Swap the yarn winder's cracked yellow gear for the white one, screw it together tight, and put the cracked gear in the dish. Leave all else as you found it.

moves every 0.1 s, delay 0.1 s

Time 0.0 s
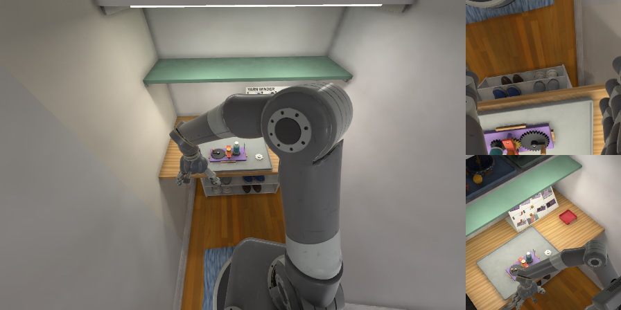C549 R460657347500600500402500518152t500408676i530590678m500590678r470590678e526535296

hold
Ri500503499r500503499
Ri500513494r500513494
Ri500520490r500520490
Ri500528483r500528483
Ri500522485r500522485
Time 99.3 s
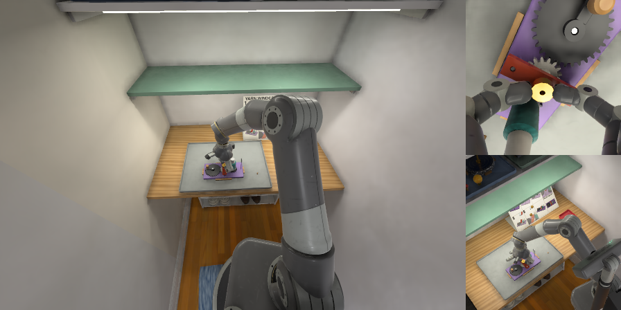C549 R487681386500600500468500595021t500476657i530611668m500520658r470613667e530552320

R500500501500554500500t500506498r500494504
R500500500500554500500i500497502r500495503
R500500500500553500500t500505498i500495503m500495498e487498494
R499500500500540499500t500502499i500498501m500498499r500501500
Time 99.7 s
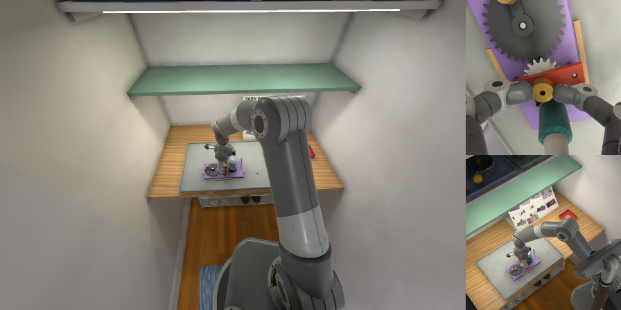C549 R487681386500600500539500592020t500476657i530608670m500520659r470607671e525551318

R499500500500522500500t500499500i500502499m500500499r500503498
R499500500500504500500t500498500m500501500
R500500500500491500500t500496500m500502500
R500500500500474500500t500495500m500503500
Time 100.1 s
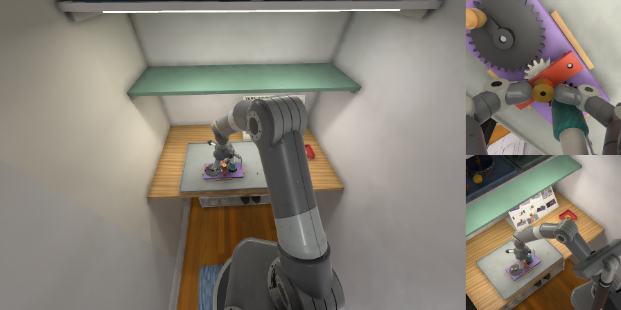C549 R487681386500600500562500579024t500475658i530610669m500522659r470609669e522550317

R500501499500456500500m500503500
R501501500500447500500t500498500
R501500500500446500500t500504500i500514489m500500501r500514489
R501499500500446500500t500503500i500515488r500515488
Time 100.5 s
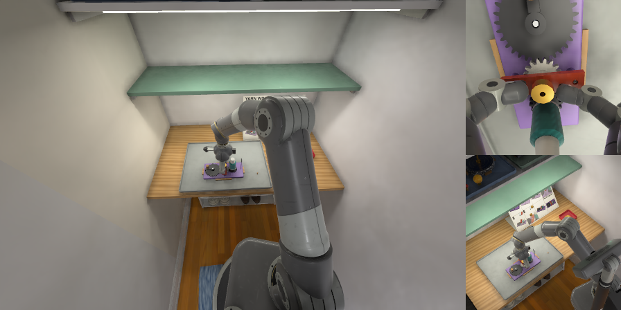C549 R487681386500600500500500600030t500471657i530610669m500525659r470610669e527551319

R501500500500447500500i500513489m500500501
R500500500500460500500m500499500
R500500500500478500500t500503499i500500499m500496498r500499501
R500500500500492500500t500505498i500496503m500492496r500493506
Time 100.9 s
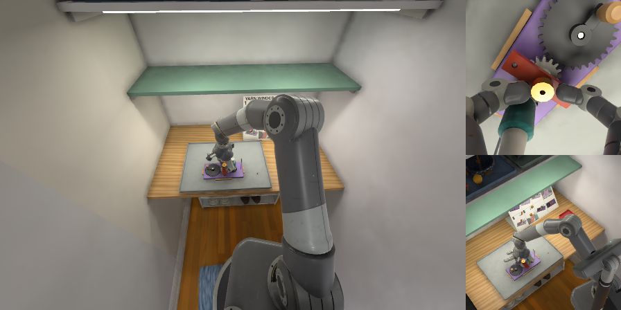C549 R487681386499600500437499578027t500474657i530622659m500524660r470624658e533552321

R500500500500498500500t500506498i500493505m500491497
Ri500494505r500492506
Rt500505498i500496503r500492506
Rt500506498i500498501m500493498r500492506
